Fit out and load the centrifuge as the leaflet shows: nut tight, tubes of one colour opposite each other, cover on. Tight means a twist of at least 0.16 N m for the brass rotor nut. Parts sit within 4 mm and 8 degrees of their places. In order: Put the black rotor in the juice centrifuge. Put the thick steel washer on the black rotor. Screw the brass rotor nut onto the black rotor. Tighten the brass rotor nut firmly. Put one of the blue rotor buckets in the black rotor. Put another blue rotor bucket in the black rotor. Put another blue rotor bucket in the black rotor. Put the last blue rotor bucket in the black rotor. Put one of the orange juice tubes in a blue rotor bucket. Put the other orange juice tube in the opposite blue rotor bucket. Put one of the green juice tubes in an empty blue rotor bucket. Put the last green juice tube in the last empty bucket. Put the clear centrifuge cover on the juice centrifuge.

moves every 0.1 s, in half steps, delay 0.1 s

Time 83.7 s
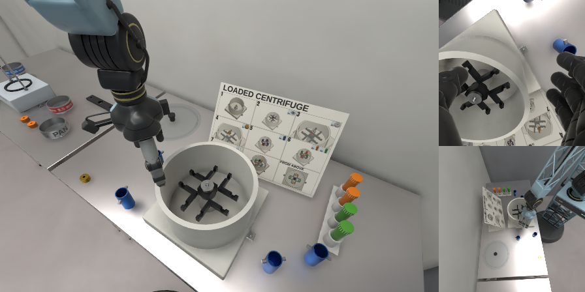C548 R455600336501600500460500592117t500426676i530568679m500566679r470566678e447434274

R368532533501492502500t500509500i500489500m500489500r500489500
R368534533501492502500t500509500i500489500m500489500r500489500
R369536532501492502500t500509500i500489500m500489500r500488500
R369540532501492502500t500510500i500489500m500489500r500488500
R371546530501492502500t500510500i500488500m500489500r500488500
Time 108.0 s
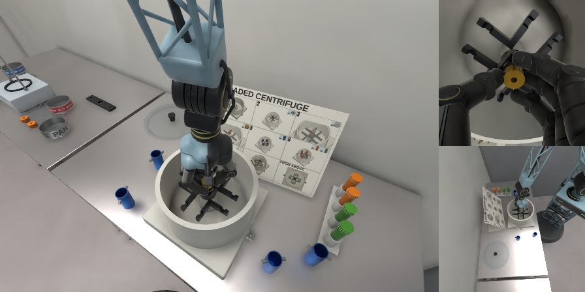C548 R494614327500600500400500507024t500478675i530509673m500525678r470509674e474442278

R493500498500614500500t500515494i500504501m500486496r500504501e452498526
R493500500500612500500t500513495i500504501r500504501
R493500500500612500500i500503501m500487496r500503501
R494500502500612500500t500514495
R494500502500612500500t500515494i500500501m500486496r500500501
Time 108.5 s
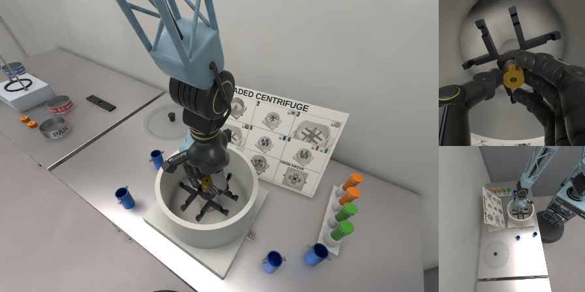C548 R493614326500600500451500587024t500477675i530513675m500525678r470513675e464442284

R495500504499612498500t500516494i500499500r500499500
R495500504499612498500
R498500504500612500500t500515495
R498500504500612500500t500514495i500501500m500487496r500501500
R499500506500612500500t500513495
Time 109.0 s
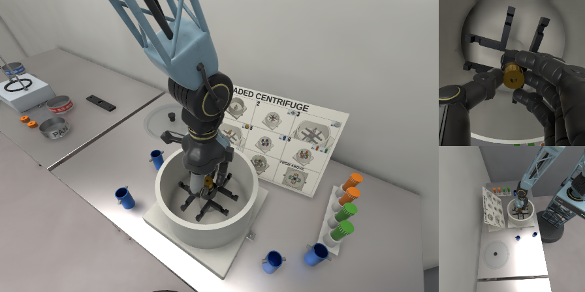C548 R493614326500600500545500589024t500478675i530513675m500525678r470513675e454443290

R499500506500612500500
R501500504500612500500t500512495
R501500504500614500500e445516533
R502500503499614498500
R501500502499612498500t500513495
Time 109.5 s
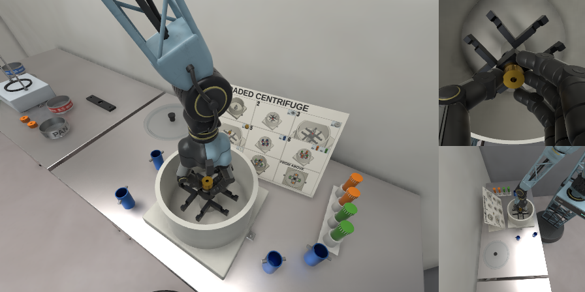C548 R493614326499600500599501513024t500478675i530514675m500525678r470514675e443445297

R501500502499612498500t500515495i500498500m500485496r500499500
R503500500500610500500
R503498500502608499500
R504500499502608499500t500514495
R503500498499608498500t500512496i500501500m500487496r500501500
